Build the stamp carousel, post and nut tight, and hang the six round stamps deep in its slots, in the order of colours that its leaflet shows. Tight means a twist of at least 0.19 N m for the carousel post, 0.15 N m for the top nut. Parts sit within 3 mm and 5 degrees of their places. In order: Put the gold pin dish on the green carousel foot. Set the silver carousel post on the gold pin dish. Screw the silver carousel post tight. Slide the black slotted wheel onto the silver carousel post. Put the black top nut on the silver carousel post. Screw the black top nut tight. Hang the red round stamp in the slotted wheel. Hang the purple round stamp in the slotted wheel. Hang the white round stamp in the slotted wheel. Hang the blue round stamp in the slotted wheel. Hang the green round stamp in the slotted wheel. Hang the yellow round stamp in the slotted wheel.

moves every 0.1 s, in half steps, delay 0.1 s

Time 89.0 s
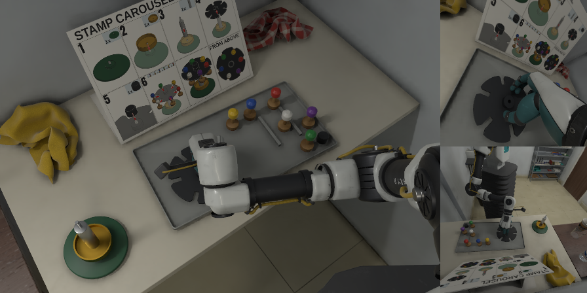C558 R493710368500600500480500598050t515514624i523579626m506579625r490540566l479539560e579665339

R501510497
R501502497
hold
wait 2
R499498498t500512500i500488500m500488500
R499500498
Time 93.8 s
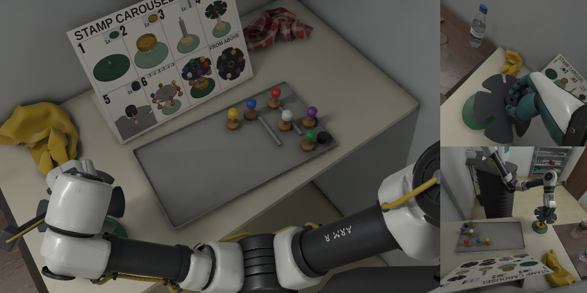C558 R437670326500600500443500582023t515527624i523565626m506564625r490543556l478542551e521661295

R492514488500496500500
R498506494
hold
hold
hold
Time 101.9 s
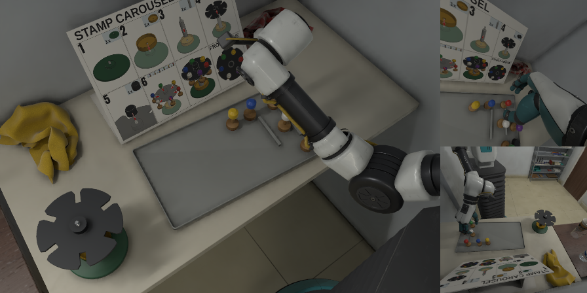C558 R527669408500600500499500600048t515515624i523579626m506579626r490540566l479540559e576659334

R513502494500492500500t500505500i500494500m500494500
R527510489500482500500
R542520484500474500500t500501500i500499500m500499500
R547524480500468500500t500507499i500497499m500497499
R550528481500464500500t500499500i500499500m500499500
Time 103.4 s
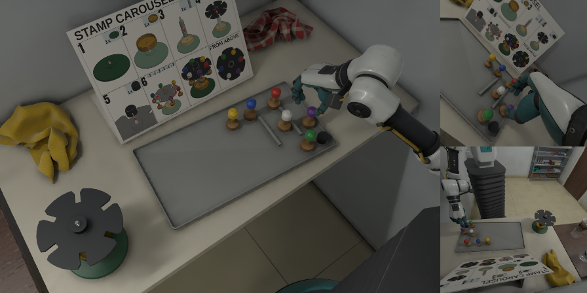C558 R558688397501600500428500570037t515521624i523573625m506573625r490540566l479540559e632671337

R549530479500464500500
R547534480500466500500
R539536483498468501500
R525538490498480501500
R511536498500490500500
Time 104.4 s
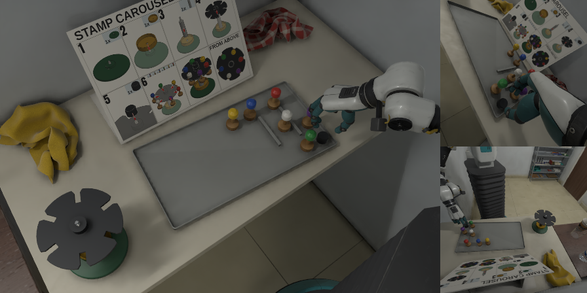C558 R571702393500600500410500543037t515521624i523573625m506573625r490540566l479540559e663656345

hold
R497498499
R496500501
hold
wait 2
R496504498500494500500
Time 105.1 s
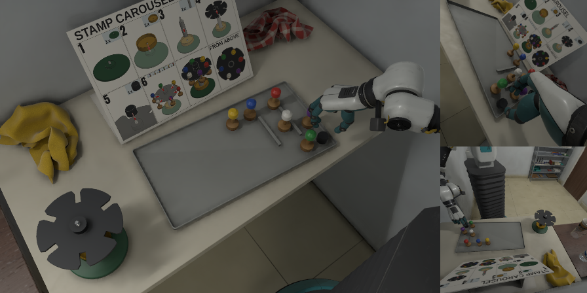C558 R571702393500600500410500543037t515521624i523573625m506573625r490540566l479540559e663656345

R495512496500488500500
R497524495500488500500
R498530497
R499534498
R499530498
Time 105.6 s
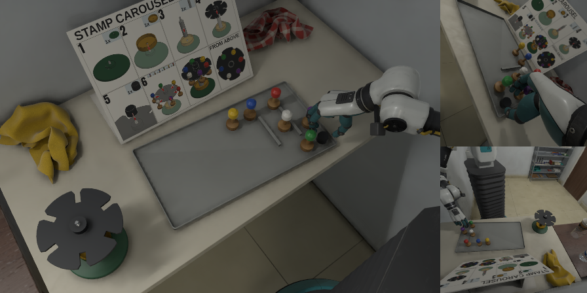C558 R571708392500600500407500537037t515521624i523573625m506573625r490540566l479540559e662658343

R500526500
R499518498
R499510498
hold
hold
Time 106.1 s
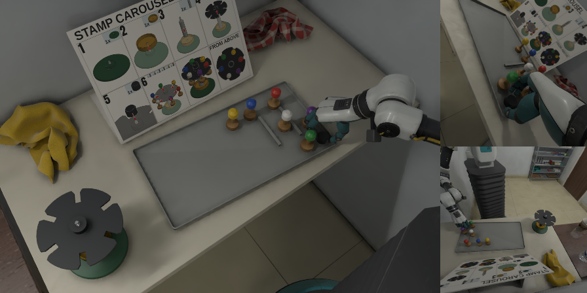C558 R571713392500600500407500537037t515521624i523573625m506573625r490540566l479540559e659661339

hold
Rt500511500i500488500m500489500
R499500498500498500500t500504500i500498500m500499500
Rt500503500i500497500m500497500
Rt500501500i500498500m500498500
Rt500508498i500493499m500494499r500500499l500500499
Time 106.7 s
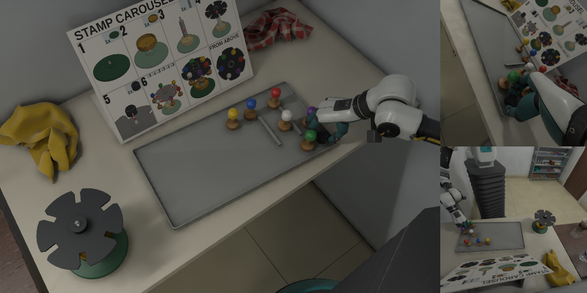C558 R571713392500600500407500537027t515526624i524568626m506569625r490540566l479540559e659661339

Rt501515497i499491498m500492498r500500497l500500497
Rt501517495i499492497m500492497
R497496499t501514496i499493498r500500497l501500497
Rt501511497i499494499m500494498r500500497
Rl500501498
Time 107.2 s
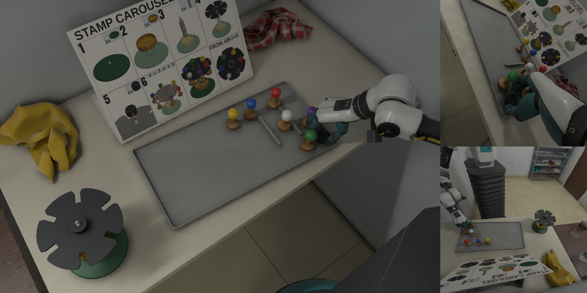C558 R571713392500600500407500537022t515528624i524564625m507566625r490540562l479540556e659661339

Rr500500497l500500498
Rm499494498l500500498
R496490498r500501497l500501498
R494476499
R494452499
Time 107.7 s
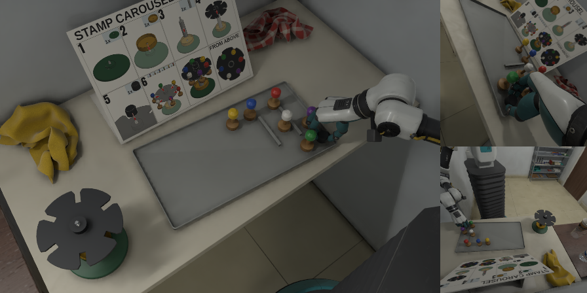C558 R571712392500600500407500537022t515528624i524564626m506566625r490541558l479541553e659661340

R496428498r499501499l500501499
R498424497
R498436497
R501458497r500501499l500500499
R501478497
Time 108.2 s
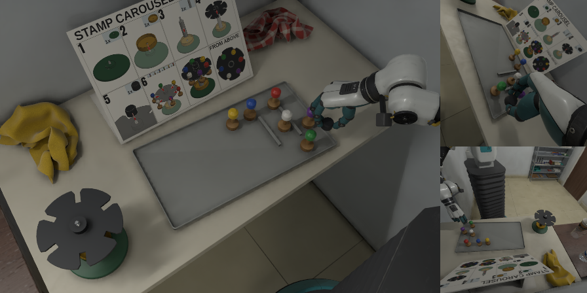C558 R570698392500600500407500537022t515528624i524564626m506566625r490542557l478542551e665652349

hold
hold
hold
R480490506
R461480514
R440472519
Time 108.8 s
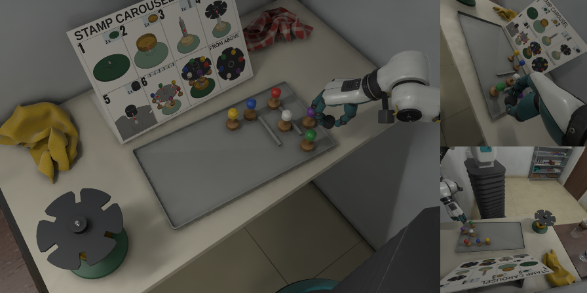C558 R570695392500600500407500537022t515528624i524564626m506566625r490543556l478542551e665650351

R431468520
R440470514
R455474509
R475484502
hold
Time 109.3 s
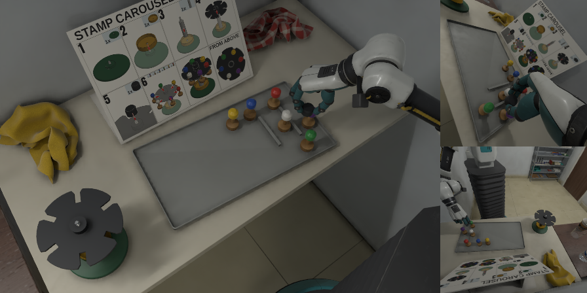C558 R556689397500600500407500537022t515528624i524564626m506566625r490543556l478542551e644663349

hold
hold
hold
hold
B501501507
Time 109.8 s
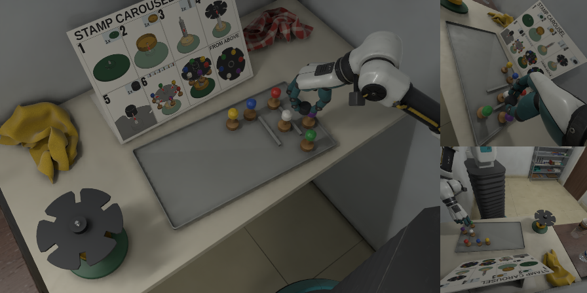C558 R555688397500600500407500537022t515528624i524564626m506566625r490543556l478542551e642664349

B503503519
B504506531
R494498499 B506509543
B508511553
B509512562
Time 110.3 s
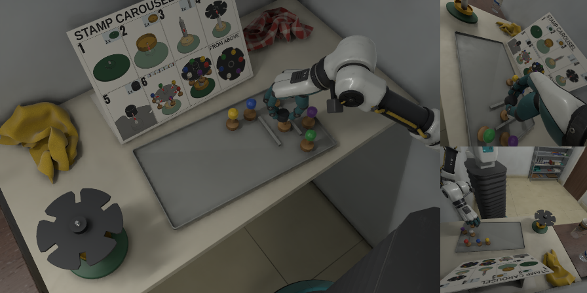C558 R538688390500600500403500526022t515528624i524564626m506566625r490543556l478542551e632664351

B509513570
B509514573
B510515575
B510515575
B510514572
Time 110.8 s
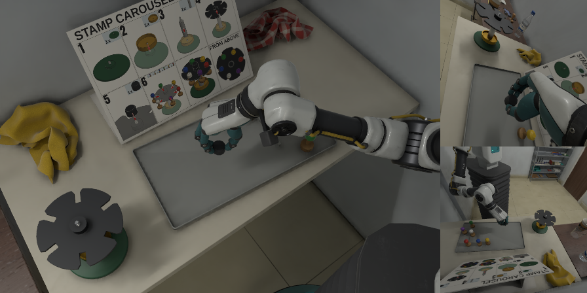C558 R500688366500600500400500499022t515528624i524564626m506566625r490543556l478542551e601664354

B509513565
B508511558
B506509548
B505507536
B503505524
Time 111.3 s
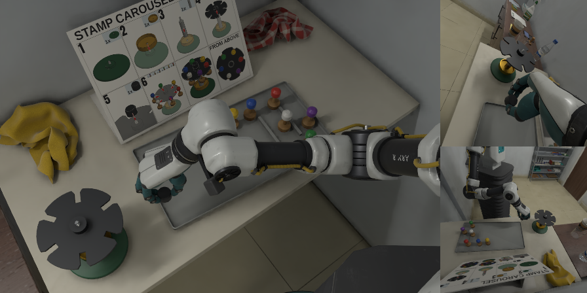C558 R475688341500600500402500478022t515528624i524564626m506566625r490543556l478542551e574664350

B501502511
hold
hold
hold
hold
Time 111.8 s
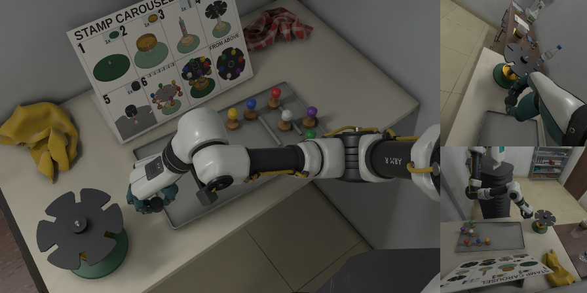C558 R471688336500600500403500474022t515528624i524564626m506566625r490543556l478542551e570664348

hold
R491490494500492500500
R486482493500482500500
R476472490500472500500
R469466487500464500500
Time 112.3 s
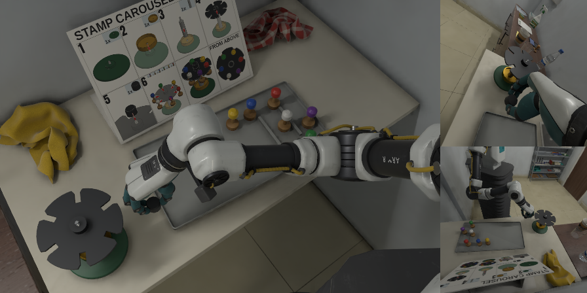C558 R470686335500600500406500467022t515528624i524564626m506566625r490543556l478542551e568663349

R465460487500462500500
R462460487500462500500i499493498
R461462485500462500500t501510498i499494498
R463464484500460500500
R464466483500460500500t501513497i499493498m500493498
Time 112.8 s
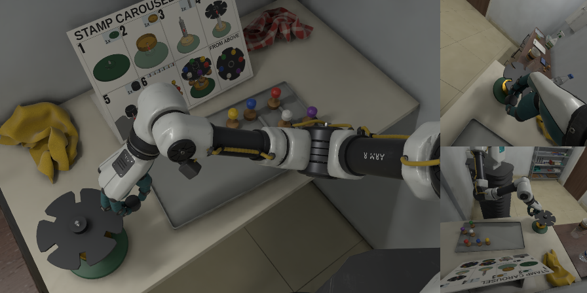C558 R461678332500600500420500441022t515528624i524564625m506566625r490543556l478542551e552660348

R464468483500462500500t502515496
R466474482500462500500t502517495i499492497m500493497
R466480482500462500500m500492497
R467486484500460500500i499492498
R466490485500460500500
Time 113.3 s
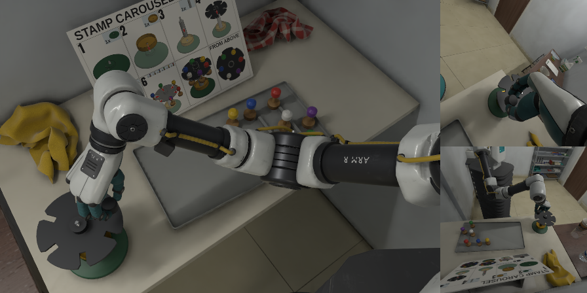C558 R451672328501600500447500415021t515528624i524563625m506565625r490543556l478542551e535656341

R467492486501462502500
R468492485501462502500
R467494484500462500500
R466494485500462500500t501513497i498494498m500493498
R464496486500462500500t501511497m500494498
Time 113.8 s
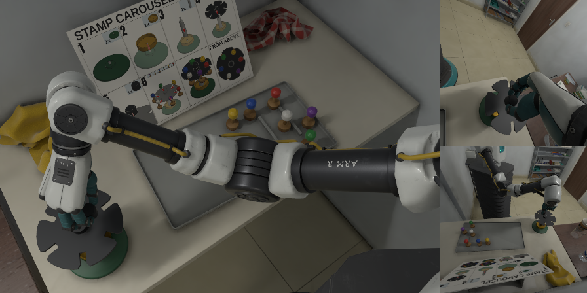C558 R442671325501600500479500402021t515528624i524563625m506565625r490543556l478542551e518647332

R467498486501464502500t501513497
R478506488501474502500t502515496i499493498m500493497
R490514492501484502500t502516496i499492498m500492497
R498512497t501514496i499494498m500493497
R502504499t501511497i499495498m500495498
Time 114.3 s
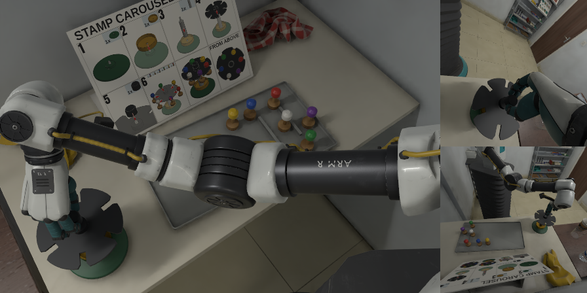C558 R436674323500600500502500400021t515528624i523563625m506565625r490543556l478542551e507634325

R503498498
hold
R502498496
hold
hold
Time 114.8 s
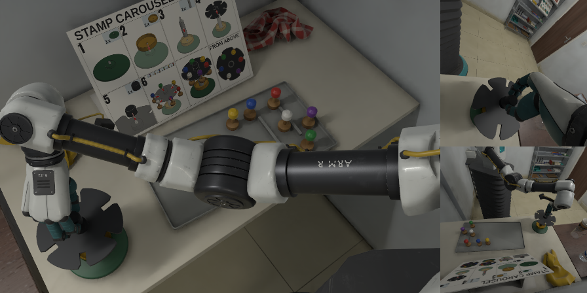C558 R436674323500600500502500400022t515528624i523564625m506566625r490543556l478542551e506634324

R503494498
R506494498
hold
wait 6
R505496497
R507494496
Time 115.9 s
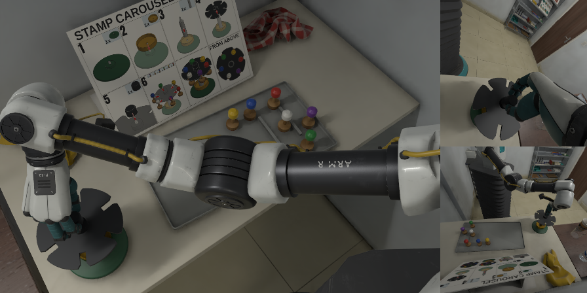C558 R436674323500600500502500400022t515528624i523564625m506566625r490543556l478542551e507635324

hold
R503496498
hold
hold
R502498499
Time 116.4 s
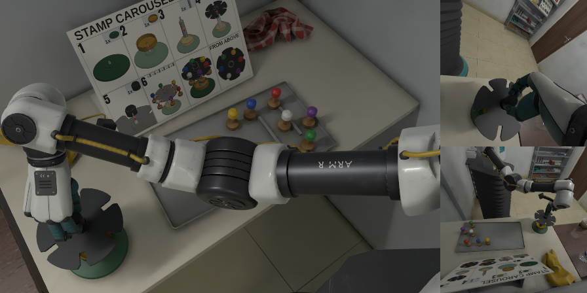C558 R436674323500600500502500400022t515528624i523564625m506566625r490543556l478542551e507635324

R501500502
R501500502
Rt500511497i500495499m500494498
hold
hold
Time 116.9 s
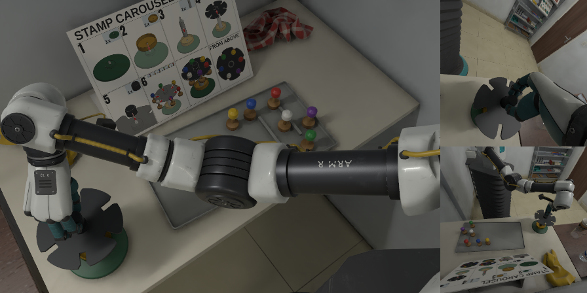C558 R436675323500600500502500400022t515528624i523564625m506566625r490543556l478542551e507635325

hold
R503502498
R503506498
R503506498
hold
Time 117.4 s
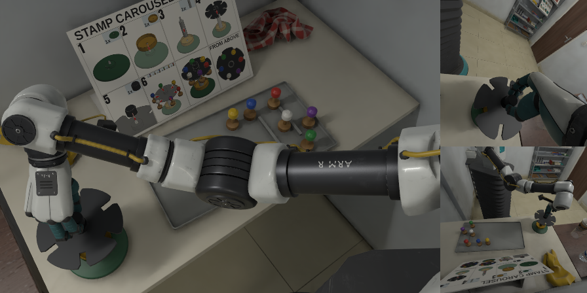C558 R436676323500600500502500400022t515528624i524564625m507566625r490543556l478542551e507635325

hold
Rt501512497
Rt501511497i499496499
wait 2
R504494495500516500500
R506494494500536500500
R506496494500564500500
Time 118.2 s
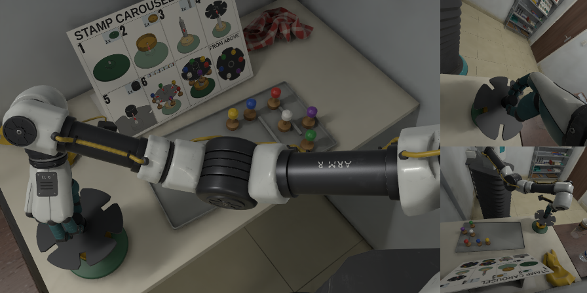C558 R436676323500600500499500400022t515528624i524563625m507566625r490543556l478542551e508636325

R504496492500586500500t503513497
R503496493501602502500t503514496i499495499m499492497
R503498493501610502500t504516496
R503498493500612500500t504516495i499494498m499491496
R501498494500614500500
